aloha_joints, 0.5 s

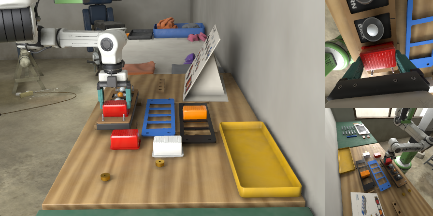R joints -121 75 100 123 -73 -90 76, 505 275 80, 0 0 -100, 98 18 0, 86. Torso joints 473. Base. Camera 937 -939 533, -20 92 -35, 98 20 -3
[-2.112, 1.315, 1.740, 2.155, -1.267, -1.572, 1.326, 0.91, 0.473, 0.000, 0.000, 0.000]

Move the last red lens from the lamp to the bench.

[-2.107, 1.331, 1.713, 2.166, -1.295, -1.587, 1.316, 0.80, 0.473, 0.000, 0.000, 0.000]
